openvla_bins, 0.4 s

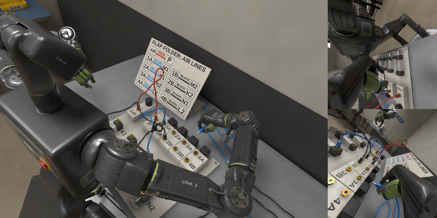R 169 86 916, -22 52 83, -70 -67 23, 2, tips 17 34 124, 16 58 125, 7 45 62, -10 43 56, -22 42 51. L -334 -118 954, 56 63 53, 13 -70 70, 13, tips 15 -27 124, 15 -67 125, 6 -44 74, -10 -41 66, -21 -39 60. Base. Camera 826, 6 -70 -71

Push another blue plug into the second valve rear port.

113 126 128 153 107 86 0 128 128 128 128 128 128 128 128 128 128 128 128 128 128 128 128 128 128 128 128 128 34 128 128 128 128 128 128 128 128 128 128 128 128 128 128 128 128 128 128
